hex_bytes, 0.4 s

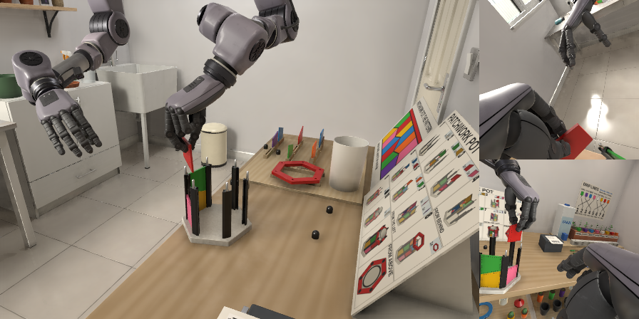R -324 243 654, 46 89 -1, 43 -24 -87, 96, tips 15 -12 123, 26 105 124, 5 106 125, -16 106 122, -40 102 103. L -100 216 585, -2 100 0, 93 2 36, 0, tips 15 -40 124, 21 -54 125, 5 -53 125, -12 -42 56, -28 -39 51. Base. Camera 426, 1 39 92, 100 -2 0

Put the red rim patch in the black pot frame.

8008008008008008000008008008008008008008008008008008008008008008007D980085D89D819880FFF8008008008008008008008008008008008008008008008047FF800
